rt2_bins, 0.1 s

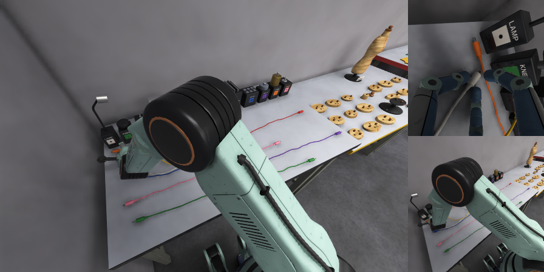R 554 347 23, 76 24 -60, 55 -74 40, 25, tips 0 -19 146, 20 11 147, -17 10 147. Base. Camera 53 181 593, 62 -24 -75, -37 -93 0

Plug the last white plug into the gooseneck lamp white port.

0 129 128 127 128 128 128 210 128 128 128 128 128 128 128 128 128 128 128 128
